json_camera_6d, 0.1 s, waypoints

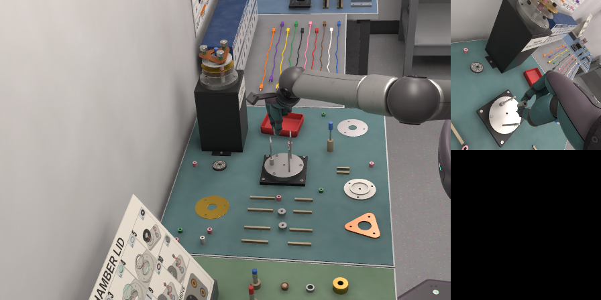R 140 -61 1754, 9 80 60, -27 -56 78, 1, tips 15 34 124, 16 56 125, 7 45 62, -10 43 56, -22 42 51. Base. Camera 1180, -8 -80 -60
{"arm": {"position": [0.140, -0.061, 1.754], "rotation": [-0.958, 0.231, -0.171, -0.274, -0.559, 0.783], "gripper": 0.001, "thumb": [0.015, 0.034, 0.124], "index": [0.016, 0.056, 0.125], "middle": [0.007, 0.045, 0.062], "ring": [-0.010, 0.043, 0.056], "little": [-0.022, 0.042, 0.051]}, "base": [0.000, 0.000, 0.000]}

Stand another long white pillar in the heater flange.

{"arm": {"position": [0.154, -0.055, 1.746], "rotation": [-0.892, 0.330, -0.310, -0.444, -0.508, 0.738], "gripper": 0.000, "thumb": [0.017, 0.048, 0.119], "index": [0.018, 0.044, 0.121], "middle": [0.007, 0.045, 0.062], "ring": [-0.011, 0.044, 0.055], "little": [-0.021, 0.041, 0.051]}, "base": [0.000, 0.000, 0.000]}
